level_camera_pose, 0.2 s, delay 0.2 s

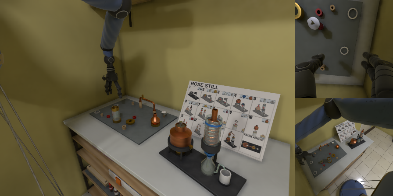R -283 419 1132, 0 100 0, -75 0 66, 115, tips 0 -71 181, 15 67 182, -15 66 182. Base. Camera 535, -2 38 92, 100 5 0
R429605533500600500425500566115t500500500i500500500m500500500 B500500500

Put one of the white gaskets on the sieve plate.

R429605533500600500425500566152t500477495i500524496m500525496
